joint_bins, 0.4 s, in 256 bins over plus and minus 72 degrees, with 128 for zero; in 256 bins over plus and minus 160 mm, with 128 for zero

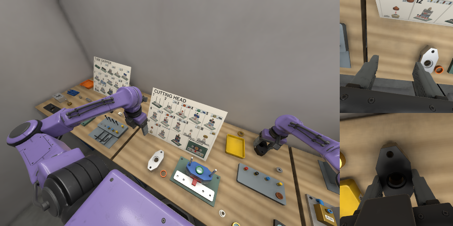R joints 99 17 33 45 -20 -73 27, 657 -281 27, 0 0 -100, 7 -100 0, 56. L joints 147 99 41 138 -45 -126 -96, 335 335 171, 0 0 -100, -6 -100 0, 66. Torso joints 786. Base. Camera 120 39 651, 59 33 -73, 49 -87 0

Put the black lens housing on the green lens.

153 137 129 169 116 132 118 120 128 128 128 128 128 128 128 178 128 128 128 128
